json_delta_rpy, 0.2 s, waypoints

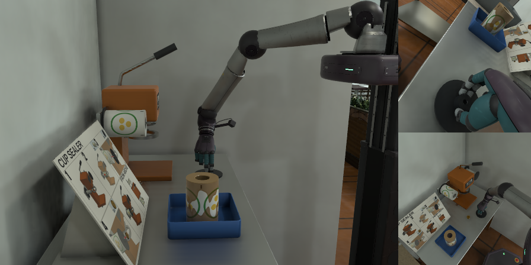R 476 -277 20, 0 0 -100, 31 95 0, 25, tips 15 29 123, 23 68 125, 6 70 125, -10 40 62, -21 39 57. Base. Camera 836 1015 476, -23 -95 -22, -97 24 0

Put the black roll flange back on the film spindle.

{"arm": {"position": {"x": 1.6, "y": 0.3, "z": 19.9}, "rotation": {"roll": -0.5, "pitch": -0.1, "yaw": 0.4}, "grip": 0.11, "thumb": {"thumb_x": 2.0, "thumb_y": 19.8, "thumb_z": -7.0}, "index": {"index_x": -1.0, "index_y": -11.2, "index_z": -3.0}, "middle": {"middle_x": 0.3, "middle_y": -12.9, "middle_z": -4.0}, "ring": {"ring_x": 0.0, "ring_y": 0.0, "ring_z": -2.7}, "little": {"little_x": 0.2, "little_y": 0.0, "little_z": -2.8}}}
